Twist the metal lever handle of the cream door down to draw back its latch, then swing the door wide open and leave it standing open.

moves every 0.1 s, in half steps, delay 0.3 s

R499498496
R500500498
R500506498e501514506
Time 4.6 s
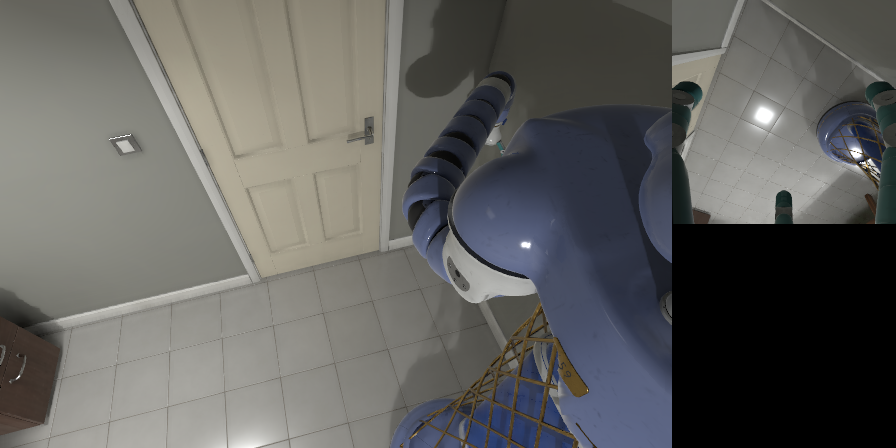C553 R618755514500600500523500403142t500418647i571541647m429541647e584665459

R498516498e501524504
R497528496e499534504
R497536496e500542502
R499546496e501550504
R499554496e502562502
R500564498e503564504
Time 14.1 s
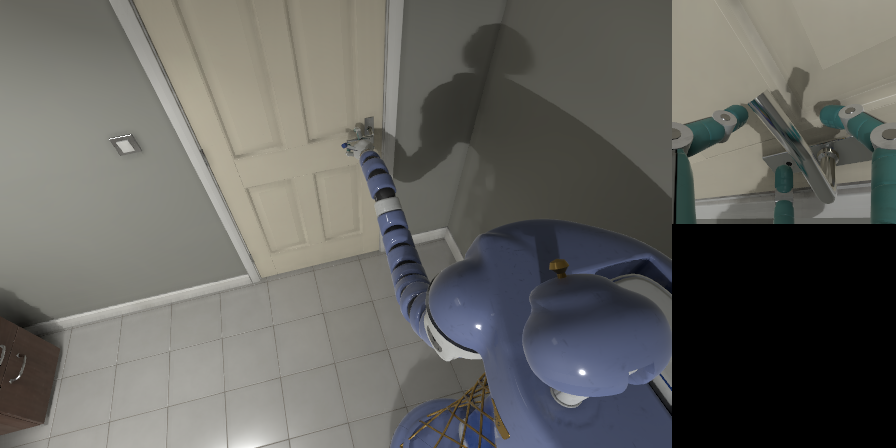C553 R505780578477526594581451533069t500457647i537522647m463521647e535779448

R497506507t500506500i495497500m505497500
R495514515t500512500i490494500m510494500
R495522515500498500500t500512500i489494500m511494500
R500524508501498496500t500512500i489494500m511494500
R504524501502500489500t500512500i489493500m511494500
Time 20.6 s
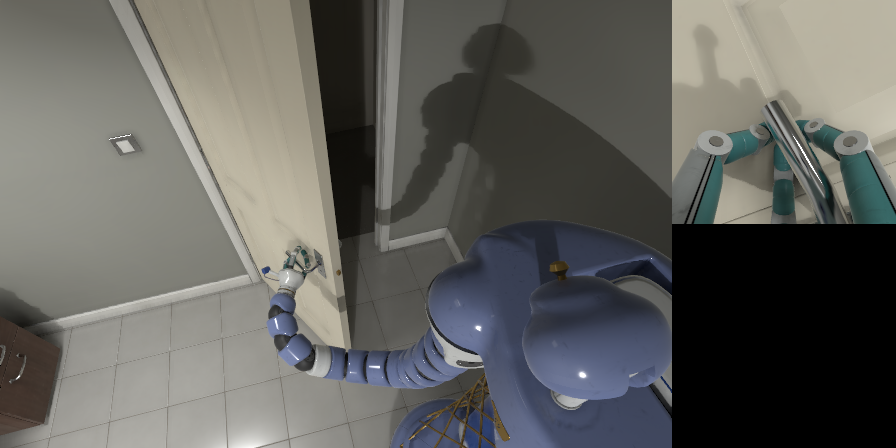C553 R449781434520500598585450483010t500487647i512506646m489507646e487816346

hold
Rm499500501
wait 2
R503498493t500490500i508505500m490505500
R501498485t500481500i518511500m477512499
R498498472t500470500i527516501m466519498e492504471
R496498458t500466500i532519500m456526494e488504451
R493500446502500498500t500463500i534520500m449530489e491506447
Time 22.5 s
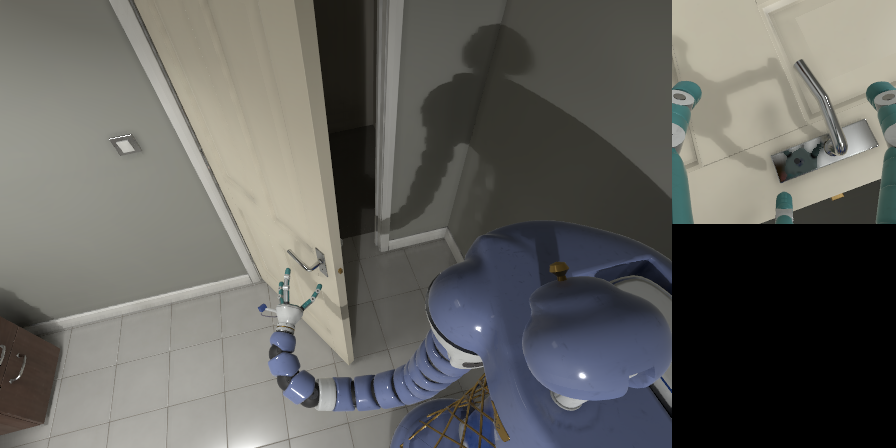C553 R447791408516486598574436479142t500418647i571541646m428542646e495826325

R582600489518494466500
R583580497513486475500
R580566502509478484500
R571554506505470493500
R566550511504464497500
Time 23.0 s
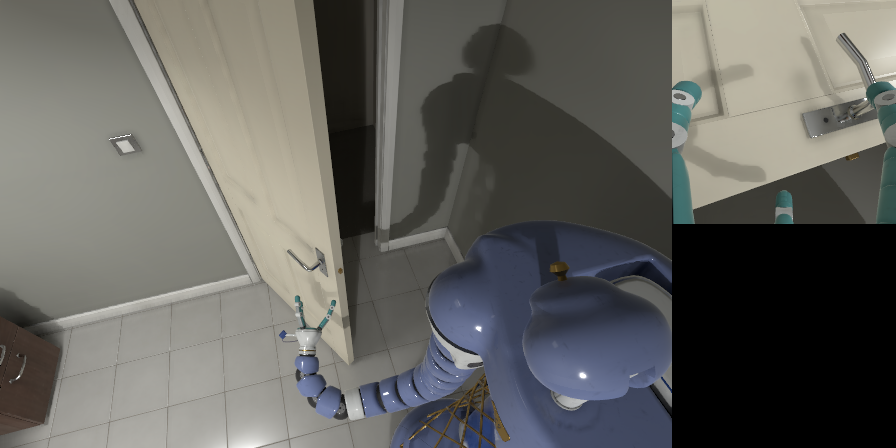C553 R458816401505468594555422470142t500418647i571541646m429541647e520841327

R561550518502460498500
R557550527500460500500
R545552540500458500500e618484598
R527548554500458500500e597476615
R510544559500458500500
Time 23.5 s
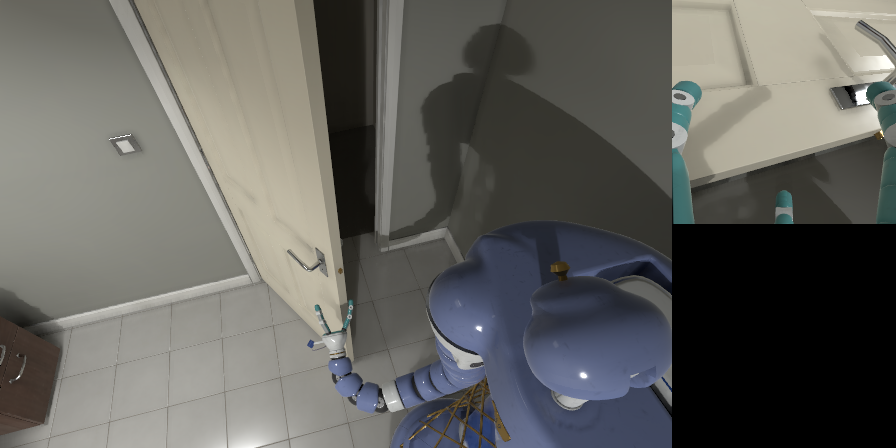C553 R473829403481464591555419480142t500418647i571541646m429541647e552845337

R497534554500464500500
R492522538500474500500
R489510517500486498500
R487502498
R482500483498498498500
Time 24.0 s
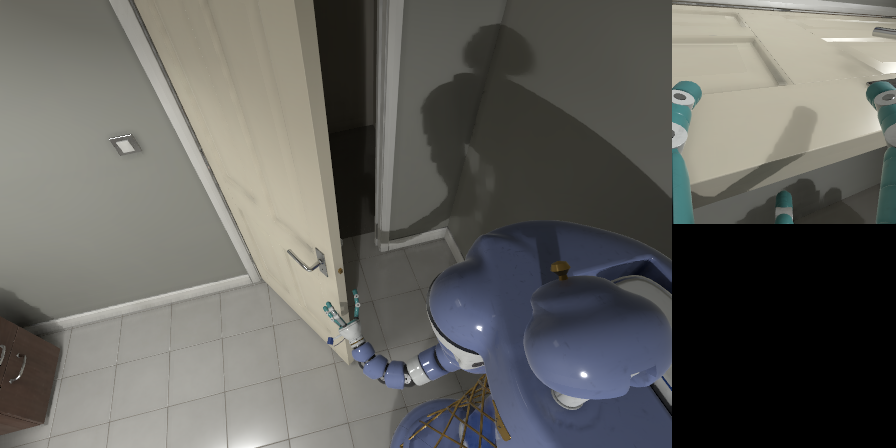C553 R478839414453463580559419498142t500418647i571541646m429541647e572841360

R472498473498498498500
R462498465496498499500
R453498459495500497500
R443498450495500497500
R431498443495498495500e445516452
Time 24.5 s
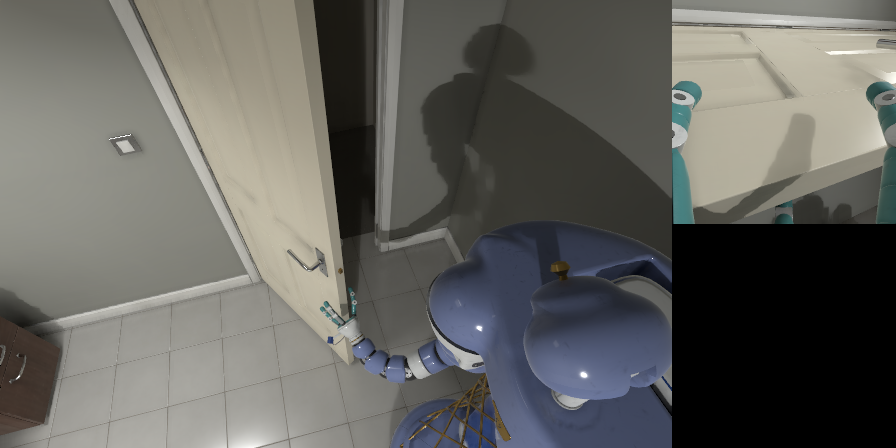C553 R474841414448464577559419502142t500418647i571541646m429541647e572840362

R418498437495498495500m507496503e435516444
R410496437495498495500m507495504
R403496436493498495500m507495504
R401498436493498495500m507495504
R399498437493496495500
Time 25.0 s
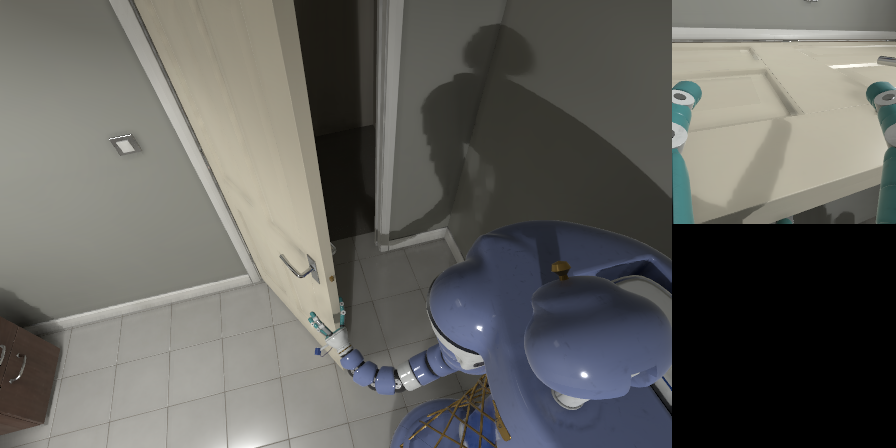C553 R459841401447469579556417506142t500418647i571541646m426543645e558844350

R400496439493496495500e415504442
R401498443493496493500
R397496447493498495500m499501499
R396496452493498493500m497502498
R395496454493496493500
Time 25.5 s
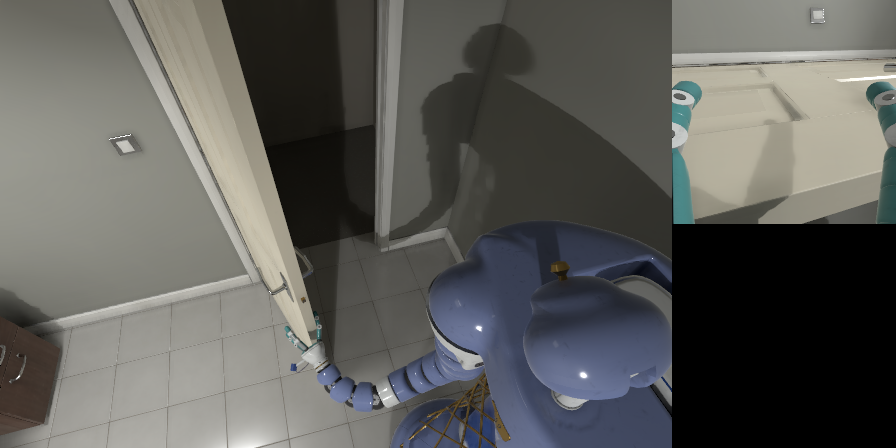C553 R439841389445474579554416510142t500418647i571541646m432539648e542845340

R396498458491496494500m498501499
R396498462491496496500
R401498465493496495500
R408496470493496495500
R415496474493496495500e425480464
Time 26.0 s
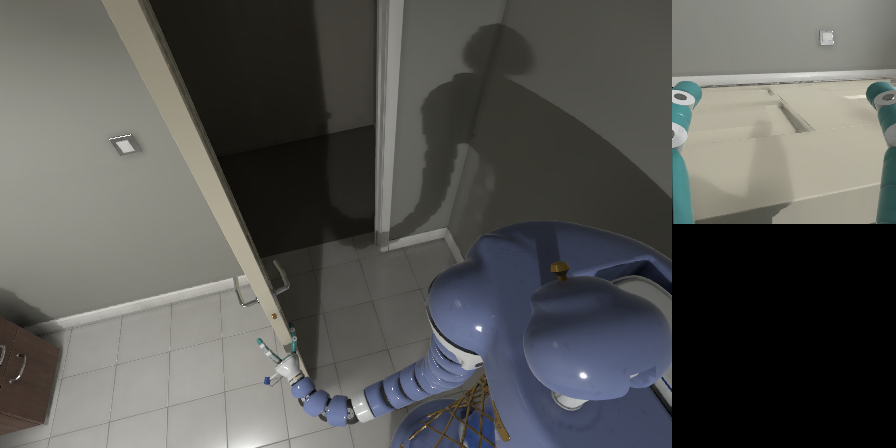C553 R413841377443481580550415515142t500418647i571541646m428541646e516843327

R427498480493498495500
R438496484495498495500
R450496486495498497500
R461496490495496497500
R470496492
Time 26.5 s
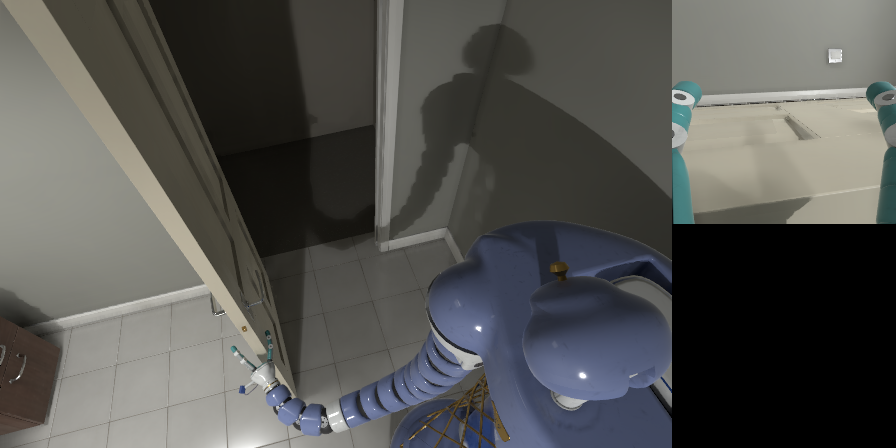C553 R393841371442485580548414519142t500418647i571541646m429541646e498838319

R481498496
R489498496
hold
R500496498
hold
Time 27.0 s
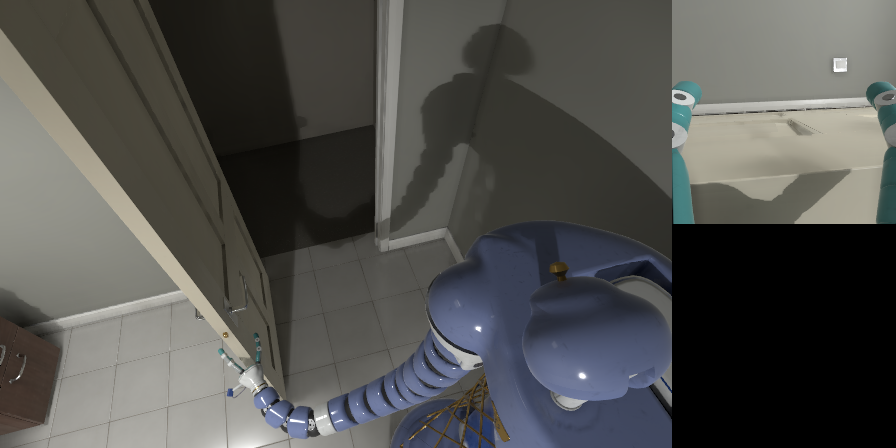C553 R385841370440488579546414522142t500418647i571541646m429541646e492836318

hold
R505498485
R512498467
R522498436
R535498411
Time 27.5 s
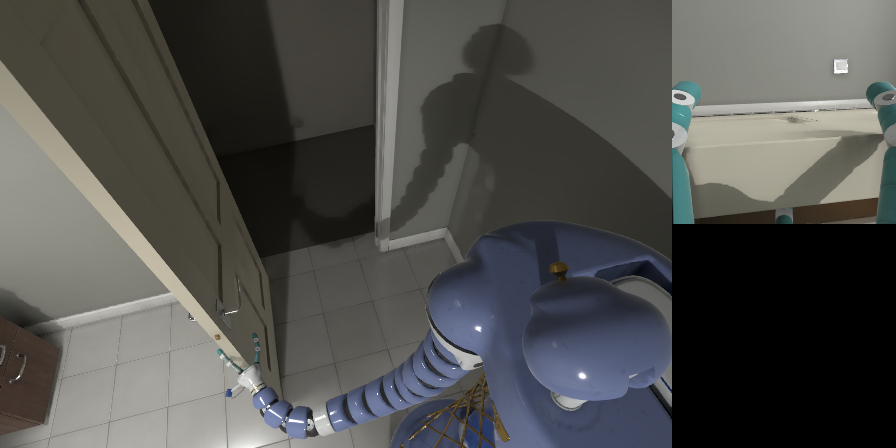C553 R385841369440488579546414522142t500418647i571541646m429541646e492836318

R548498396
R560498394
R567498401
R569498408
R562496432
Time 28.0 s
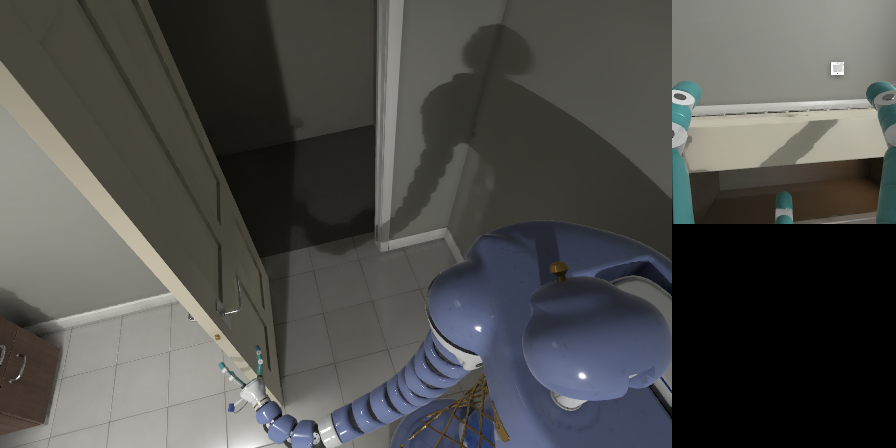C553 R390841355440489579545414523142t500418647i571541646m429541646e497837310

R546496454e536504466
R528500476e520502478
Re508500488
hold
hold
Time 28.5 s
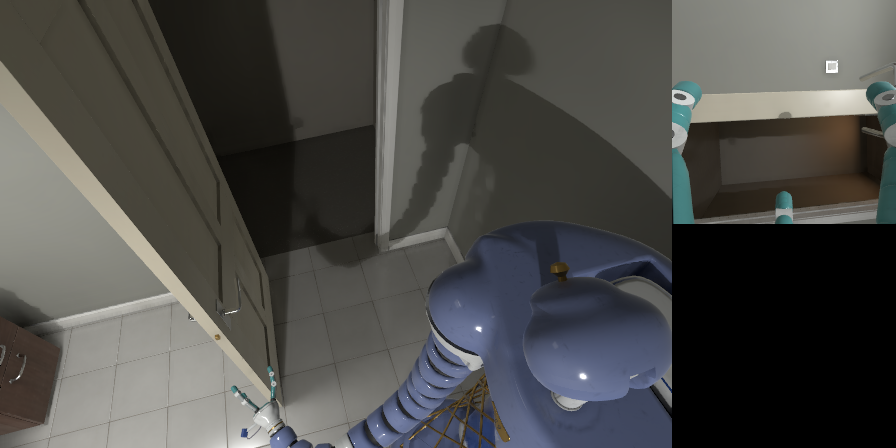C553 R404840338440489579545414523142t500418647i571541646m429541646e509839300

hold
hold
hold
hold
hold
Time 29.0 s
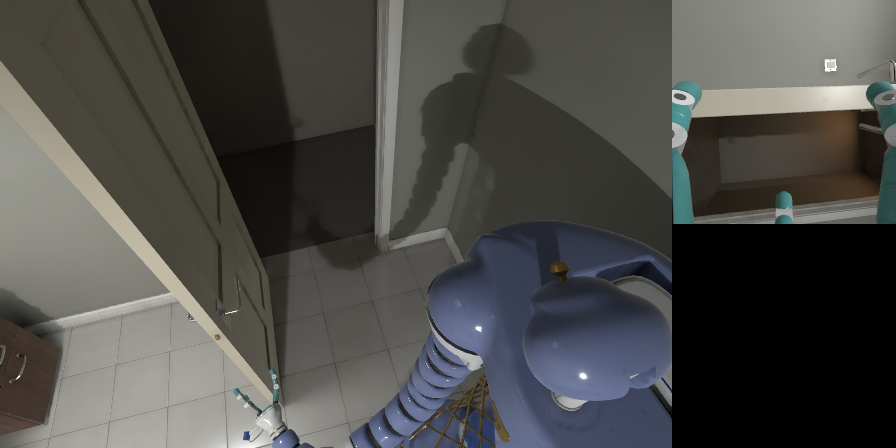C553 R405841336440488579546414522142t500418647i571541646m429541646e510839299

hold
hold
hold
hold
hold
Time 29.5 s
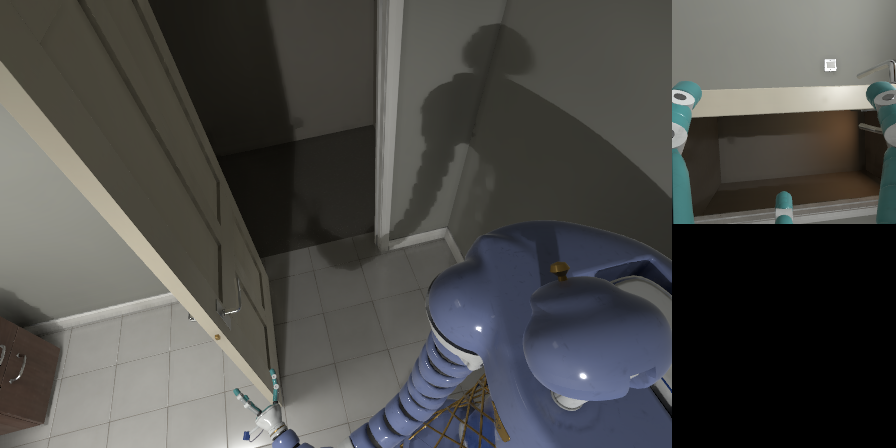C553 R405841336440488579546414522142t500418647i571541646m429541646e510839299

hold
hold
hold
hold
hold
hold
hold
hold
hold
hold
hold
hold
hold
R502496500
done
